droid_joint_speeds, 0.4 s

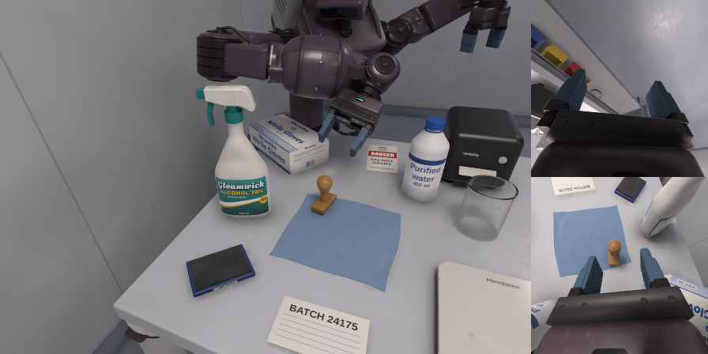R joints 140 78 -91 113 -127 115 104, 782 -311 129, 36 -74 -56, -78 -57 25, 60. L joints 82 119 -11 133 -58 92 -126, 552 316 194, 0 0 -100, 0 100 0, 94. Torso joints 22. Camera 1267 -631 422, -80 26 -55, 35 93 -7

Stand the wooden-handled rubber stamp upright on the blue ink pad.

[-0.08, -0.15, -0.35, -0.10, -0.40, 0.01, 0.82, 0.36, 0.01, 0.01, -0.03, 0.00, 0.00, -0.01, -0.01, 0.00, 0.003]
